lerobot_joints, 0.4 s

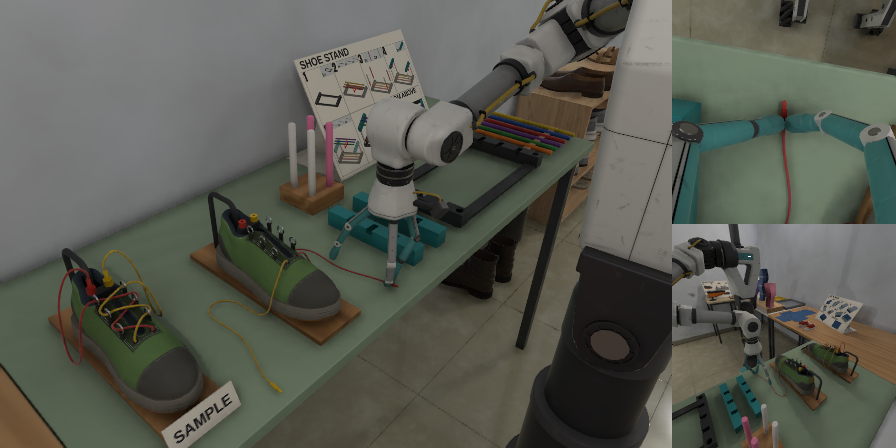R joints 55 53 -99 127 50 -75 15, 373 -175 814, 0 0 -100, 41 91 0, 72, tips 0 -6 199, 6 4 199, -99 57 192. Torso joints 480. Camera -10 487 1419, 51 -67 -54, -80 -61 1
{"j1.pos": 55.4, "j2.pos": 52.9, "j3.pos": -99.2, "j4.pos": 126.6, "j5.pos": 49.8, "j6.pos": -75.3, "j7.pos": 15.3, "grip.pos": 41, "thumb_x.pos": 0.0, "thumb_y.pos": -6.2, "thumb_z.pos": 199.4, "index_x.pos": 5.6, "index_y.pos": 3.9, "index_z.pos": 199.5, "middle_x.pos": -99.0, "middle_y.pos": 57.2, "middle_z.pos": 192.1, "t1.pos": 480.5}

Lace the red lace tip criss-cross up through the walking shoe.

{"j1.pos": 55.7, "j2.pos": 53.1, "j3.pos": -98.8, "j4.pos": 127.2, "j5.pos": 50.3, "j6.pos": -75.8, "j7.pos": 15.3, "grip.pos": 41, "thumb_x.pos": 0.0, "thumb_y.pos": -4.6, "thumb_z.pos": 199.1, "index_x.pos": 5.8, "index_y.pos": 3.2, "index_z.pos": 199.6, "middle_x.pos": -98.8, "middle_y.pos": 57.3, "middle_z.pos": 192.2, "t1.pos": 480.5}
